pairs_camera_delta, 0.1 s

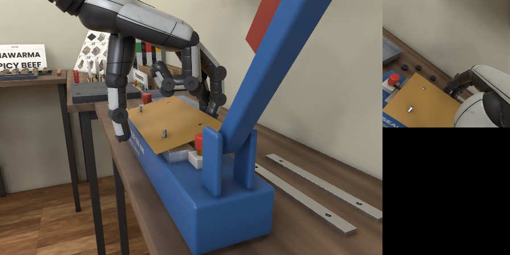R -37 -17 447, 15 92 36, 91 -27 31, 120, tips 21 -4 177, 34 137 178, 9 137 178, -14 57 93, -31 55 84. Base. Camera 205, 0 -95 -31

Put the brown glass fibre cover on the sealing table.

position x=+0 y=+0 z=+0 grip=-10 thumb thumb_x=+0 thumb_y=+5 thumb_z=+0 index index_x=+0 index_y=-5 index_z=+0 middle middle_x=+0 middle_y=-5 middle_z=+0 ring ring_x=+0 ring_y=+0 ring_z=+0 little little_x=+0 little_y=+0 little_z=+0 | base forward=+0 left=+0 turn_left=+0.0
